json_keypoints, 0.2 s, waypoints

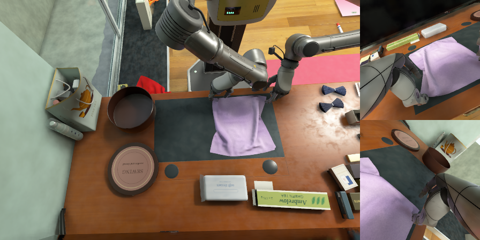R 475 -125 67, 0 0 -100, 13 -99 0, 30, tips 13 19 134, 17 83 135, 7 47 81, -11 44 71. L 475 89 65, -1 -28 -96, -100 2 0, 30, tips 13 -19 134, 16 -83 135, 7 -47 80, -11 -43 71. Camera 882 -266 856, -36 -5 -93, 3 100 -7
{"right": {"points": [475.1, -125.4, 186.8, 472.3, -100.7, 66.8, 478.6, -149.9, 66.8], "thumb": [13.4, 19.0, 133.9], "index": [16.7, 82.9, 135.3], "middle": [6.7, 46.7, 80.6], "ring": [-10.6, 43.8, 70.8]}, "left": {"points": [475.2, 123.2, 180.0, 449.6, 90.0, 64.9, 499.6, 89.0, 64.9], "thumb": [13.3, -18.8, 134.2], "index": [16.3, -82.7, 135.2], "middle": [7.0, -47.4, 80.4], "ring": [-10.6, -43.1, 71.2]}}

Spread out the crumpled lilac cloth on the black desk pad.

{"right": {"points": [487.0, -133.8, 198.6, 480.0, -109.1, 78.6, 494.3, -157.9, 78.5], "thumb": [13.6, 18.1, 133.9], "index": [16.7, 83.7, 135.3], "middle": [6.7, 46.7, 80.7], "ring": [-10.6, 43.8, 70.9]}, "left": {"points": [487.8, 122.4, 193.0, 460.8, 93.8, 76.8, 512.3, 91.9, 76.7], "thumb": [13.5, -17.7, 134.2], "index": [16.3, -83.5, 135.1], "middle": [7.0, -47.4, 80.5], "ring": [-10.6, -43.6, 70.6]}}
